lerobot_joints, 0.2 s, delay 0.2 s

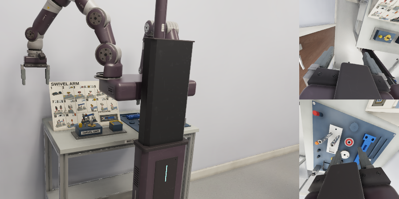R joints 0 31 43 98 3 8 -122, 376 -189 129, 0 1 -100, 88 48 0, 53. L joints 54 19 14 112 0 35 -54, 268 474 312, 0 1 -100, 0 -100 -1, 94. Torso joints 854. Base. Camera -1060 651 551, 83 -52 -23, -51 -85 7
{"right_j1.pos": 0.4, "right_j2.pos": 31.5, "right_j3.pos": 43.0, "right_j4.pos": 97.9, "right_j5.pos": 2.8, "right_j6.pos": 7.8, "right_j7.pos": -121.9, "right_grip.pos": 56, "left_j1.pos": 53.9, "left_j2.pos": 18.6, "left_j3.pos": 14.4, "left_j4.pos": 111.6, "left_j5.pos": -0.4, "left_j6.pos": 35.3, "left_j7.pos": -53.6, "left_grip.pos": 100, "t1.pos": 854.4, "forward.pos": 0.0, "left.pos": 0.0, "turn_left.pos": 0.0}

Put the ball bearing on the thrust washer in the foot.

{"right_j1.pos": 1.0, "right_j2.pos": 43.9, "right_j3.pos": 45.3, "right_j4.pos": 88.3, "right_j5.pos": -3.3, "right_j6.pos": 2.4, "right_j7.pos": -116.9, "right_grip.pos": 56, "left_j1.pos": 53.9, "left_j2.pos": 18.4, "left_j3.pos": 14.4, "left_j4.pos": 111.7, "left_j5.pos": -0.5, "left_j6.pos": 35.1, "left_j7.pos": -53.5, "left_grip.pos": 100, "t1.pos": 854.4, "forward.pos": 0.1, "left.pos": 0.0, "turn_left.pos": 0.0}
